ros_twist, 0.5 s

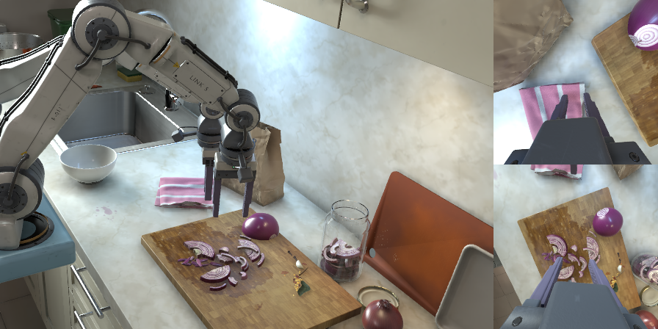R 689 -285 137, 6 13 -99, 91 -42 0, 51. L 773 -46 39, 1 0 -100, -45 -89 0, 30. Camera 106 -1168 780, 51 73 -45, 84 -54 8

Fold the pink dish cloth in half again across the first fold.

right_twist: {linear: {x: 0.000, y: 0.000, z: 0.000}, angular: {x: 0.00, y: 0.00, z: 0.00}}
right_gripper: {position: 0.051}
left_twist: {linear: {x: -0.034, y: 0.029, z: 0.065}, angular: {x: 0.00, y: 0.00, z: 0.00}}
left_gripper: {position: 0.030}
